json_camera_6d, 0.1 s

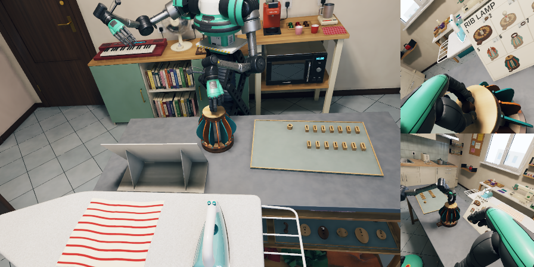R -362 -499 1457, 59 59 55, 38 39 -84, 96, tips 15 -12 123, 21 106 124, 4 106 125, -13 107 122, -28 104 102. L 63 -124 1337, 12 76 63, -9 -63 77, 14, tips 15 -30 124, 24 -58 125, 7 -60 125, -10 -40 65, -22 -39 59. Base. Camera 1764, -13 -76 -63
{"right": {"position": [-0.362, -0.499, 1.457], "rotation": [0.712, -0.702, -0.007, 0.379, 0.394, -0.837], "gripper": 0.096, "thumb": [0.015, -0.012, 0.123], "index": [0.021, 0.106, 0.124], "middle": [0.004, 0.106, 0.125], "ring": [-0.013, 0.107, 0.122], "little": [-0.028, 0.104, 0.102]}, "left": {"position": [0.063, -0.124, 1.337], "rotation": [-0.988, 0.152, 0.002, -0.095, -0.626, 0.774], "gripper": 0.014, "thumb": [0.015, -0.030, 0.124], "index": [0.024, -0.058, 0.125], "middle": [0.007, -0.060, 0.125], "ring": [-0.010, -0.040, 0.065], "little": [-0.022, -0.039, 0.059]}, "base": [0.000, 0.000, 0.000]}

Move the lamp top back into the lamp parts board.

{"right": {"position": [-0.362, -0.499, 1.457], "rotation": [0.713, -0.702, -0.007, 0.379, 0.394, -0.837], "gripper": 0.096, "thumb": [0.015, -0.012, 0.123], "index": [0.021, 0.106, 0.124], "middle": [0.004, 0.106, 0.125], "ring": [-0.013, 0.107, 0.122], "little": [-0.028, 0.104, 0.102]}, "left": {"position": [0.063, -0.125, 1.337], "rotation": [-0.988, 0.152, 0.002, -0.095, -0.626, 0.774], "gripper": 0.000, "thumb": [0.016, -0.038, 0.123], "index": [0.023, -0.055, 0.124], "middle": [0.006, -0.055, 0.123], "ring": [-0.010, -0.040, 0.062], "little": [-0.020, -0.040, 0.056]}, "base": [0.000, 0.000, 0.000]}
